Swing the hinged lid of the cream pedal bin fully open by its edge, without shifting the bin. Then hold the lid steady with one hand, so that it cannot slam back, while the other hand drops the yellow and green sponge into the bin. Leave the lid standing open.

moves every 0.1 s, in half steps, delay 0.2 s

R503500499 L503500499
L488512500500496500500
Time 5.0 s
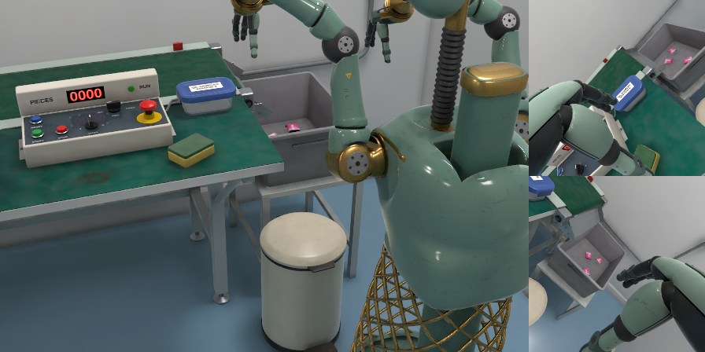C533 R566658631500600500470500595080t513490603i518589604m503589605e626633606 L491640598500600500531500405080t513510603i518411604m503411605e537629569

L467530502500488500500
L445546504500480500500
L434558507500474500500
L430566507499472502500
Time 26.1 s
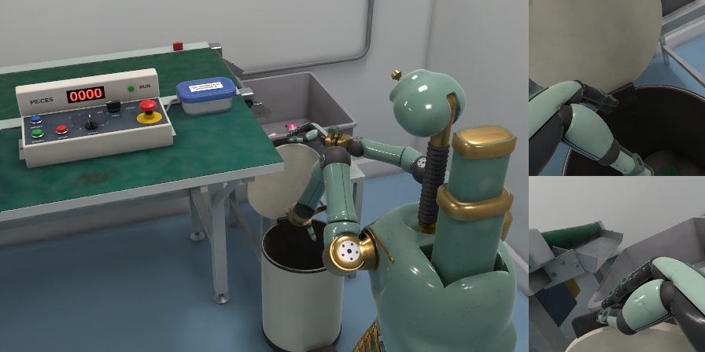C533 R518746685403523497494488599000t514526605i517539603m505539602e602738627 L527800648527594520551504414080t513507604i518414605m503414605e541713598

Rt501515495i499493496m500499499 L496492491
R503502504t500499500i500501500m500501500 L488478480
R512492507t500499500i500502500m500502500 L483470470
R525476512t500499500i501504501m500504501 L484464463
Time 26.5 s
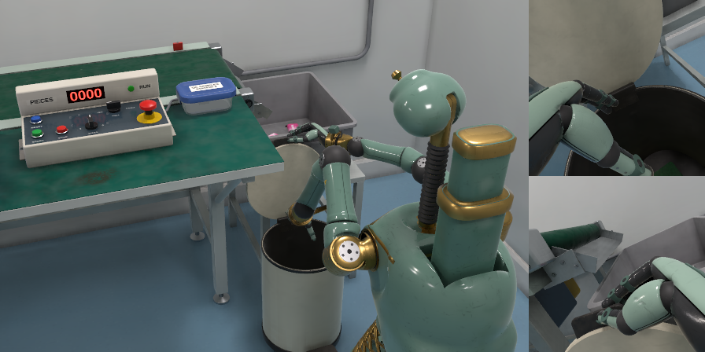C533 R518746685403523497494488599002t514524605i517538603m505539602e602738627 L526798646527594520551504414080t513507604i518414605m503414605e540712597

R538460514t500500499i501505501m500505501 L487456458
R548450513t500498499i501514501m500512502 L491452454
R550448512t499495499i500517501m500514502 L494454453
R552446513t499497500i500515501m499514502 L497456457
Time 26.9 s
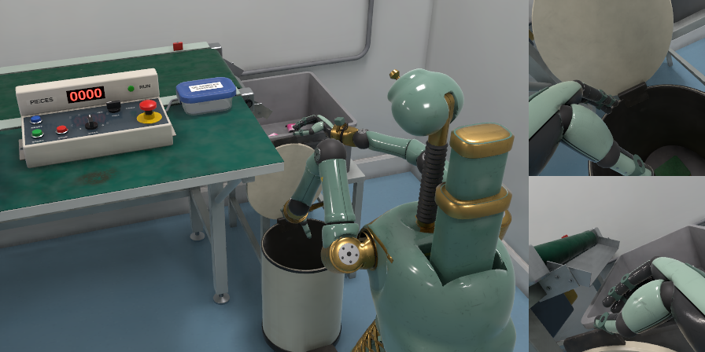C533 R523740689403523498495488599010t514520605i518543604m505544602e606734628 L523790639527594520551504414080t513507604i518414605m503414605e538704590

R548450513 L501460462
R544456511t500501500m499505501 L505466466
R539462508 L506470469
R533468507t500501500 L506472473
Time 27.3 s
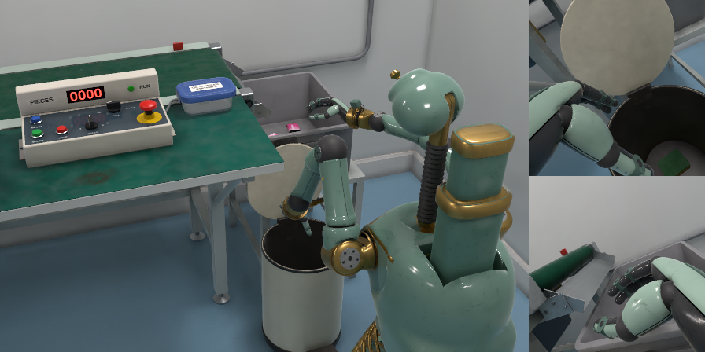C533 R534729692403523498495488599029t513517605i518559605m504559605e613725629 L522781630527594520552504414080t513507604i518414605m503414605e536695579

R521480503i500501500m500501500 L505482482
R509492500
hold
hold
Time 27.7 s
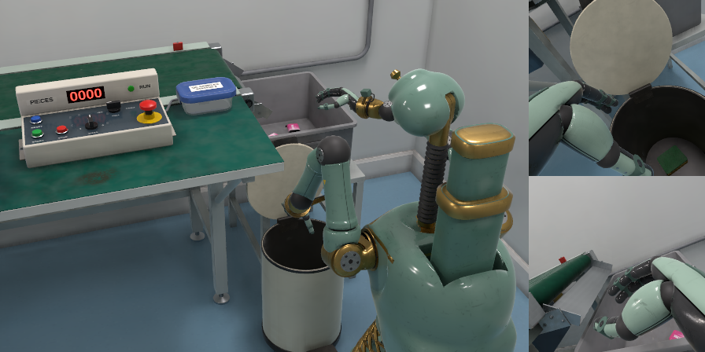C533 R539723694403523498495488599030t513518605i518560605m504560605e616721628 L523776625527594520552504414080t513507604i518414605m503414605e537691570

hold
hold
R503500495 L501498498
L502498497
R503500495
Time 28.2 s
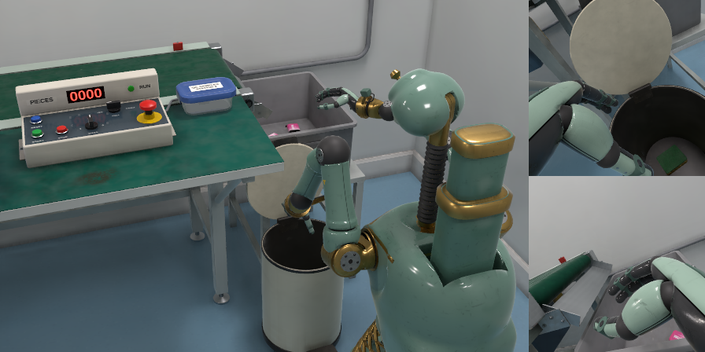C533 R539723694403523498495488599030t513518605i518561605m504561605e616721628 L523776625527594520551503414080t513507604i518414605m503414605e537691570

hold
hold
hold
hold
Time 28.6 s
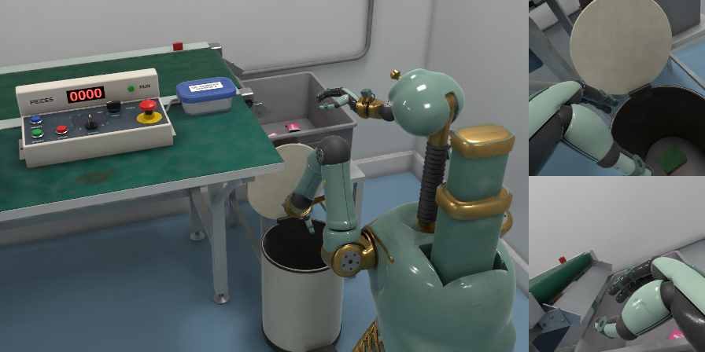C533 R539723694403523498495488599030t513518605i518561605m504561605e617721628 L524776625527594520551503414080t513507604i518414605m503414605e537691570

hold
hold
hold
hold
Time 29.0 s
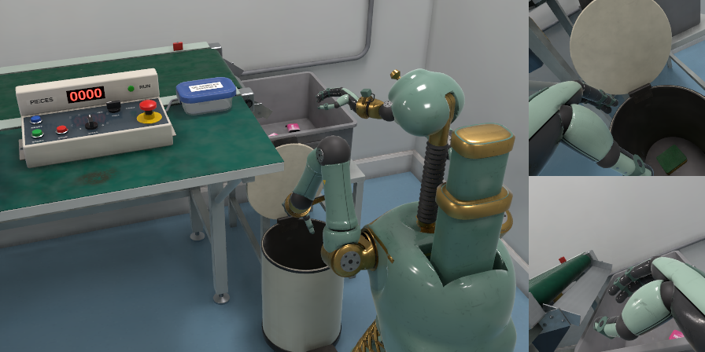C533 R539723694403523498495488599030t513518605i518561605m504561605e616721628 L524776625527594520551503414080t513507604i518414605m503414605e537691570

hold
hold
hold
hold
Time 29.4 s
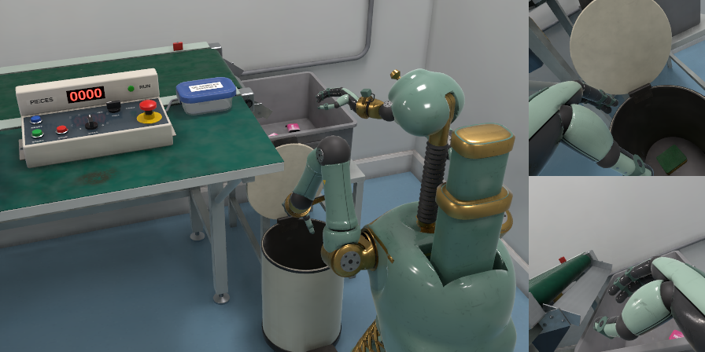C533 R539723694403523498495488599030t513518605i518561605m504561605e616721628 L524776625527594520551503414080t513507604i518414605m503414605e537691570

done
